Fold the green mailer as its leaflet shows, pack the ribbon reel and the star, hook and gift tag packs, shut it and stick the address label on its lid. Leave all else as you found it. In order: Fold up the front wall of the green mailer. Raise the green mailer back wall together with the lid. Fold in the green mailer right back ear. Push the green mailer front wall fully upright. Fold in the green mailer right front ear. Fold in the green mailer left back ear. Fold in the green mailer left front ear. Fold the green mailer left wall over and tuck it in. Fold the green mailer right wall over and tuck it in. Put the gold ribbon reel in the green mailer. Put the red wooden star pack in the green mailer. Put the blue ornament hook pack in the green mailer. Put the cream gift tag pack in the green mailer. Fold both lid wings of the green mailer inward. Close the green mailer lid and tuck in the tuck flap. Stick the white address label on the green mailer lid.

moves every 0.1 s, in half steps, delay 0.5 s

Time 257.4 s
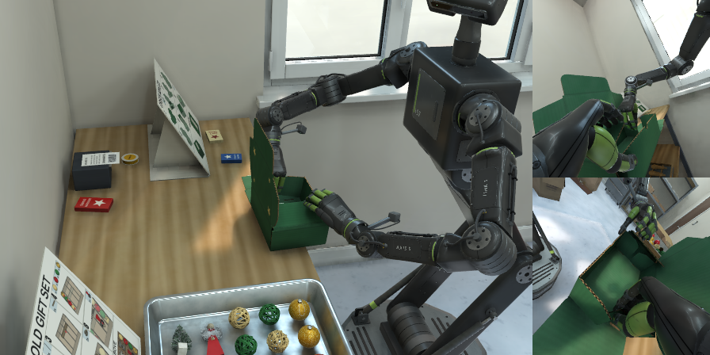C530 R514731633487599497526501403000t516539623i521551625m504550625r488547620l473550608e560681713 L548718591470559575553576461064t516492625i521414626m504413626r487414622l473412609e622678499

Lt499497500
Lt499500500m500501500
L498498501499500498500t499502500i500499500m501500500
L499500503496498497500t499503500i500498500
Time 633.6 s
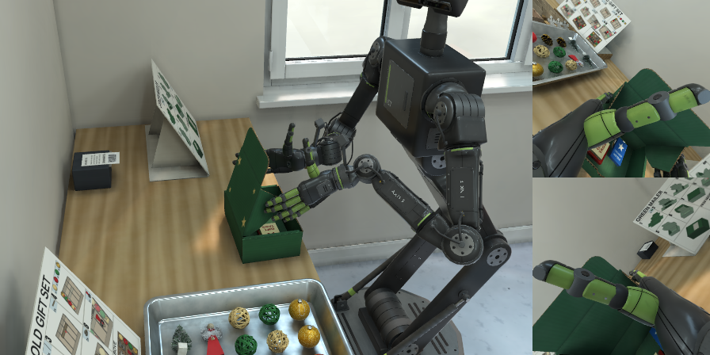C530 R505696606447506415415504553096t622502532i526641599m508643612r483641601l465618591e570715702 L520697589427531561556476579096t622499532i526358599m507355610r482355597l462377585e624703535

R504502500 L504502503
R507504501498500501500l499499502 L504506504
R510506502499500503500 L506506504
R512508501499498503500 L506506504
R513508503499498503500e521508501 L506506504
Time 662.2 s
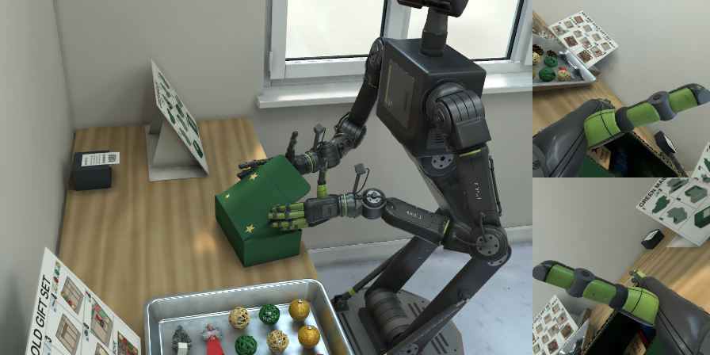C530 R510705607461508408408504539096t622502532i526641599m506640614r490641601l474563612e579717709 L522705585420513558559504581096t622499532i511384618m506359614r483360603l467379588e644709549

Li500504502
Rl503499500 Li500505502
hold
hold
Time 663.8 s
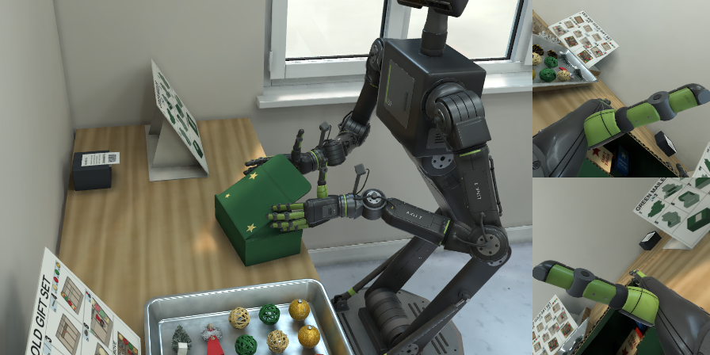C530 R515705611461508408408504539096t622502532i526641599m506640614r484637605l474564612e584717714 L522705585419513558559504581096t622499532i511395623m506359614r483360603l467379588e644709548

R490488543503500492500l502503500
R488488542504500489500l502503500
R487488540505500488500l502500500
R486488539504500489500l502500500
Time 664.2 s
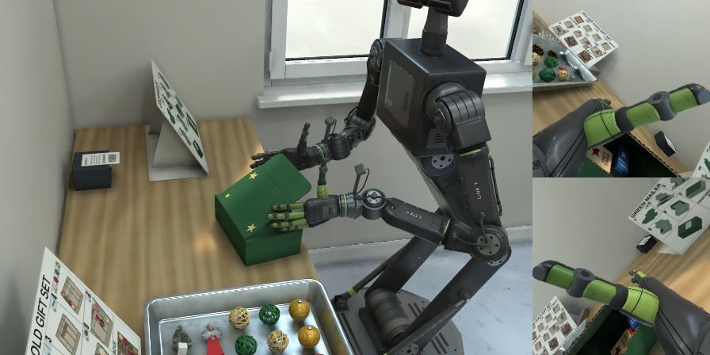C530 R519704620461508408408504539096t622502532i526641599m506640614r484637605l474563612e589715722 L522705585420513558559504581096t622499532i511395623m506359614r483360603l467379588e644709548

R488490530503500492500
R490494521502500495500
R496496509
R499498503
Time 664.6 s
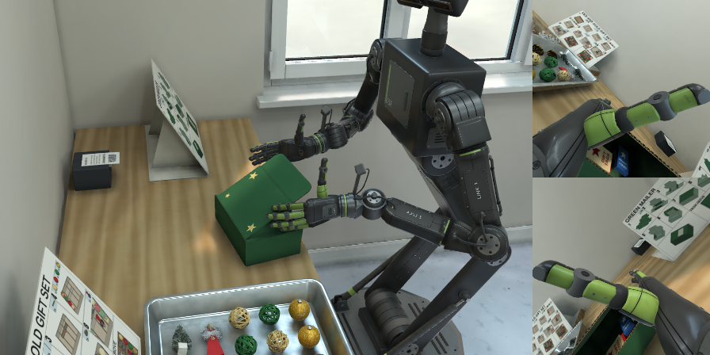C530 R517702630462513409409509540096t622502532i526641599m506640614r484637605l474564612e587710731 L522705585419513558559504581096t622499532i511395623m506359614r483360603l467379588e644709548

Rl503499500
hold
hold
Rl502502500
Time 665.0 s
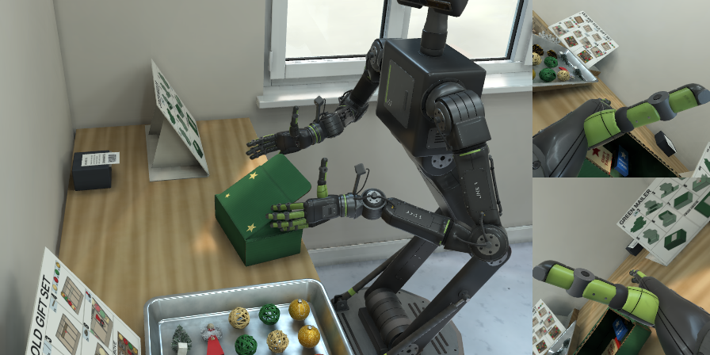C530 R515700636463517409409514540096t622502532i526641599m506640614r484637605l474564612e583705738 L522705585419513558559504581096t622499532i511395623m506359614r483360603l467379588e644709548

R497500499
hold
Rl502501500
Rl502500500
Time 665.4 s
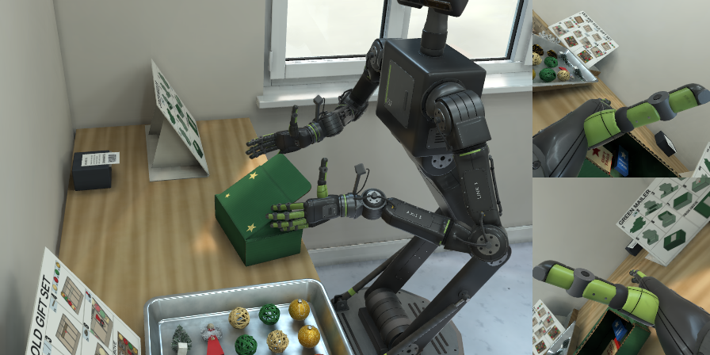C530 R515700637463517409409514540096t622502532i526641599m506640614r484637605l474562612e583705738 L522705585419513558559504581096t622499532i511395623m506359614r483360603l467379588e644709548

Rl502499500
Rt499497506i497492508m499491505r501492506l501505500
Rt487488539i495471521m498454511r503467517l499515497 L498498501
Rt464485566i495471521 L497494499
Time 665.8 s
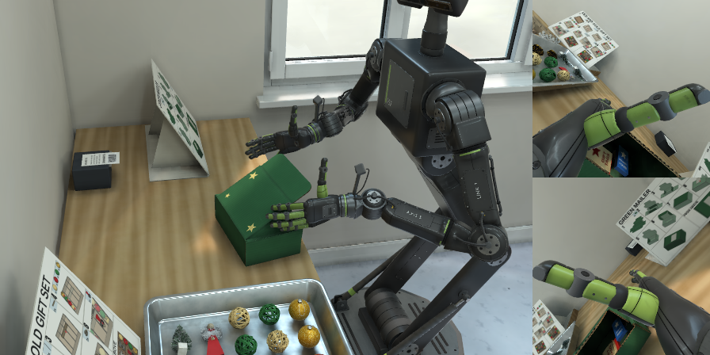C530 R514700636463517409409514540096t622502532i526641599m506640614r484637605l474564612e583705738 L522705585419513558559504581096t622499532i511396623m506359614r483360603l467379588e644709548

R498498501502498504500t434489573i497475515r502475509l499509497 L497494499
R496498504503492510500t411505555i499484508m499489500r501487502l499498499 L497494499
R495498507502486517500t426513529i500486505m500488500r501487500 L497494499
R494496510503482523500i500489502m500488500r500487500l500499500e519490520 L497494499
R495496507504480525500i500490501m500488500r500488500l501500500e526498512 L497494499
R496496504505480527500t496507500i500489500m500488500r500487500l501499500e527504504 L497494499
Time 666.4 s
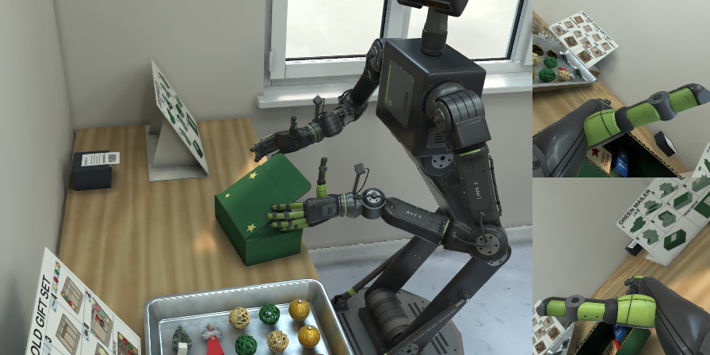C530 R514700636463517409409514540096t601488583i521615619m504598626r487607621l473577610e583705738 L522705585419513558559503581096t622499532i511396624m506359614r483360603l467379588e644709548

R495494503503480528500t499508499i500488500m500488500r500488500 L497494499
R495494503503478528500t500509500i500489500m500495500r500488500 L497494499
R494494501505478527500t500509500i500489500m500495500r500490500 L497494499
R493496499505480527500t500511500i500488500r500495500 L498494501
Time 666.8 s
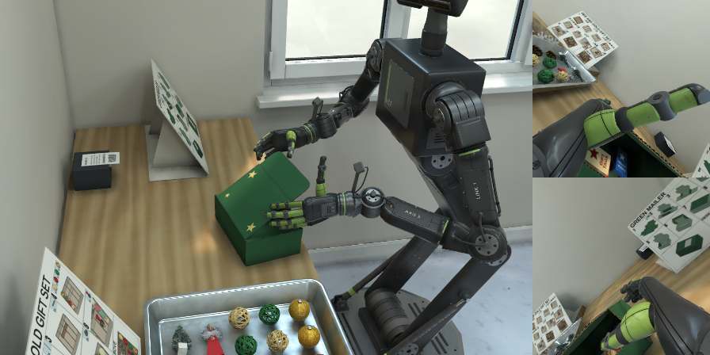C530 R513700638471515406404500529077t517499625i521598625m504584625r487591621l471574610e585702742 L521704585419513558559504581096t622499532i511396624m506359614r483360603l467379588e643709547

R493496499503480528500t500510500i500488500r500496500 L497494499
R493496499504480525500t500511500i500495500 L497494499
R492494497504480525500t500505500i500496500 L497494499
R492492497503478528500i500499500 L497494499
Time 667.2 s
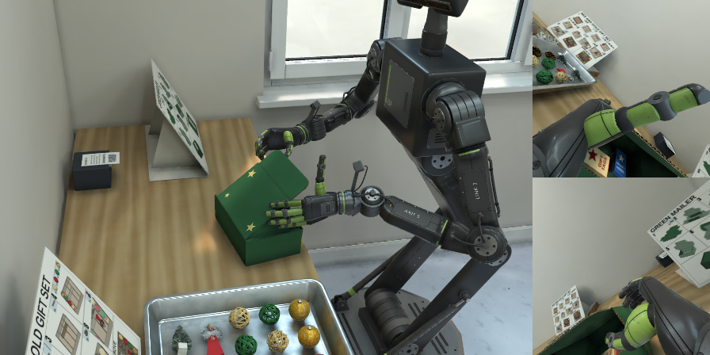C530 R513699638484513402403479513056t515508625i521584625m504573626r487576621l472573610e589703742 L521703584420513558559503581096t622499532i511396624m506359614r483360603l467379588e642709546

R493494499503478528500t500502500i500498500 L497494499
R493494499505480527500
R493494499505480527500
R492492497505478527500
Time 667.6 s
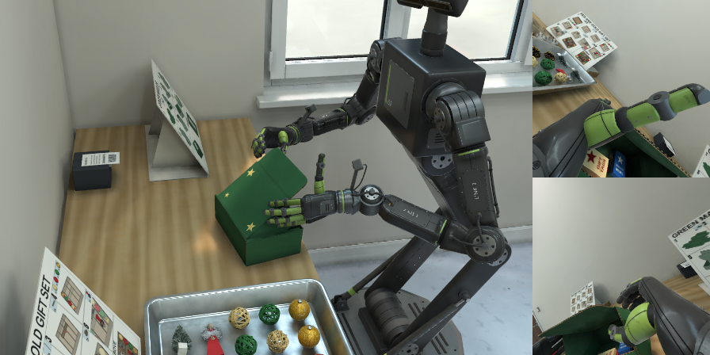C530 R511698638496514401408460498036t515520625i521572626m504570626r487571621l472573610e590707737 L520702584419513558559503581096t622499532i511396624m506359614r483360603l467379588e641709545

R492492497505478527500
R494492496505478527500
R495492498503480528500
R496492497503480528500
